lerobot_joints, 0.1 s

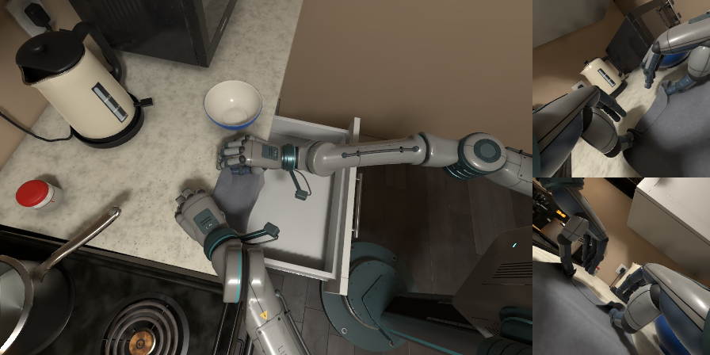R joints 90 -18 78 35 -31 7 -52, 698 321 938, 52 56 -64, 44 47 77, 28, tips 15 27 122, 21 70 123, 4 70 123, -13 70 119, -28 72 108. L joints 96 80 90 93 -95 -39 29, 660 423 942, 45 -3 -89, -89 2 -45, 30, tips 15 -25 122, 21 -70 123, 4 -70 123, -13 -70 119, -28 -71 108. Torso joints 671. Camera 461 439 1480, 27 -29 -92, -66 -75 5
{"right_j1.pos": 89.6, "right_j2.pos": -17.8, "right_j3.pos": 78.1, "right_j4.pos": 34.9, "right_j5.pos": -31.2, "right_j6.pos": 7.5, "right_j7.pos": -52.3, "right_grip.pos": 30, "right_thumb_x.pos": 15.1, "right_thumb_y.pos": 26.9, "right_thumb_z.pos": 121.7, "right_index_x.pos": 21.1, "right_index_y.pos": 69.9, "right_index_z.pos": 122.6, "right_middle_x.pos": 4.0, "right_middle_y.pos": 70.1, "right_middle_z.pos": 122.9, "right_ring_x.pos": -12.6, "right_ring_y.pos": 70.4, "right_ring_z.pos": 119.5, "right_little_x.pos": -27.7, "right_little_y.pos": 72.0, "right_little_z.pos": 107.9, "left_j1.pos": 96.1, "left_j2.pos": 80.3, "left_j3.pos": 89.7, "left_j4.pos": 92.5, "left_j5.pos": -94.9, "left_j6.pos": -39.1, "left_j7.pos": 29.4, "left_grip.pos": 32, "left_thumb_x.pos": 14.8, "left_thumb_y.pos": -25.3, "left_thumb_z.pos": 121.7, "left_index_x.pos": 21.1, "left_index_y.pos": -70.2, "left_index_z.pos": 123.1, "left_middle_x.pos": 4.0, "left_middle_y.pos": -70.3, "left_middle_z.pos": 123.1, "left_ring_x.pos": -12.6, "left_ring_y.pos": -70.2, "left_ring_z.pos": 119.3, "left_little_x.pos": -27.9, "left_little_y.pos": -71.5, "left_little_z.pos": 108.0, "t1.pos": 670.6}

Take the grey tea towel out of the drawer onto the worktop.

{"right_j1.pos": 89.1, "right_j2.pos": -18.0, "right_j3.pos": 78.9, "right_j4.pos": 34.4, "right_j5.pos": -32.1, "right_j6.pos": 7.0, "right_j7.pos": -52.4, "right_grip.pos": 41, "right_thumb_x.pos": 14.1, "right_thumb_y.pos": 16.9, "right_thumb_z.pos": 122.7, "right_index_x.pos": 21.1, "right_index_y.pos": 70.0, "right_index_z.pos": 122.6, "right_middle_x.pos": 4.1, "right_middle_y.pos": 69.8, "right_middle_z.pos": 122.9, "right_ring_x.pos": -12.5, "right_ring_y.pos": 70.2, "right_ring_z.pos": 119.6, "right_little_x.pos": -27.9, "right_little_y.pos": 72.1, "right_little_z.pos": 108.2, "left_j1.pos": 96.2, "left_j2.pos": 78.3, "left_j3.pos": 89.5, "left_j4.pos": 89.4, "left_j5.pos": -93.6, "left_j6.pos": -38.6, "left_j7.pos": 27.5, "left_grip.pos": 33, "left_thumb_x.pos": 15.1, "left_thumb_y.pos": -24.6, "left_thumb_z.pos": 121.9, "left_index_x.pos": 21.1, "left_index_y.pos": -69.9, "left_index_z.pos": 123.0, "left_middle_x.pos": 4.1, "left_middle_y.pos": -70.5, "left_middle_z.pos": 123.1, "left_ring_x.pos": -12.5, "left_ring_y.pos": -70.7, "left_ring_z.pos": 119.3, "left_little_x.pos": -27.9, "left_little_y.pos": -71.5, "left_little_z.pos": 107.9, "t1.pos": 670.5}
